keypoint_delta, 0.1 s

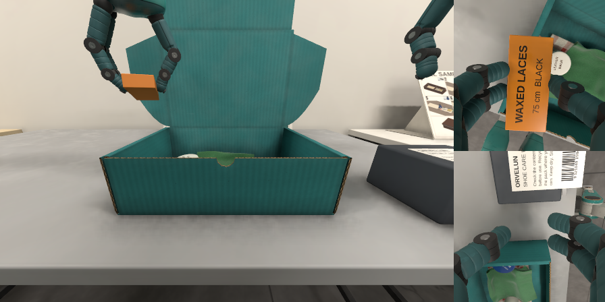R 271 -43 203, 1 100 1, -1 1 -100, 35, tips 0 -26 146, 12 25 146, -12 25 146. L -137 -27 272, -7 99 13, 93 2 37, 35, tips 0 26 145, 12 -26 147, -12 -27 147. Base. Head 0 19. Camera 151, 0 33 95, 100 0 0

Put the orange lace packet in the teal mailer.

R500501500500499505500499496t500500500i500501500m500500500 L556514489479495512507496523t500491498i500510497m500506499 B500500500 E501500
